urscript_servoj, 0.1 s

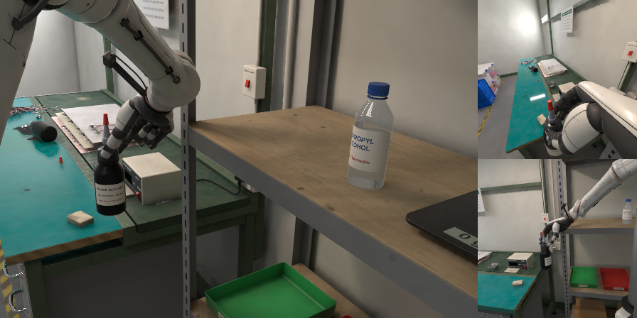R joints -89 27 94 53 47 -55, -119 676 279, -61 -9 -79, -15 99 0, 36, tips 21 37 176, 34 94 178, 9 94 177, -14 61 79, -31 59 72. Torso joints 530. Camera 368 -183 625, -20 91 -36, 97 23 3
servoj([-1.5457, 0.4795, 1.6417, 0.9233, 0.8189, -0.9560])
rq_move(188)
set_thumb([0.021, 0.037, 0.176])
set_index([0.034, 0.094, 0.178])
set_middle([0.009, 0.094, 0.177])
set_ring([-0.014, 0.061, 0.079])
set_little([-0.031, 0.059, 0.072])
set_torso([0.530])

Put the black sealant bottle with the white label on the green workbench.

servoj([-1.6017, 0.5821, 1.5488, 0.9911, 0.7223, -0.9125])
rq_move(216)
set_thumb([0.026, 0.064, 0.168])
set_index([0.032, 0.079, 0.174])
set_middle([0.009, 0.084, 0.174])
set_ring([-0.015, 0.061, 0.079])
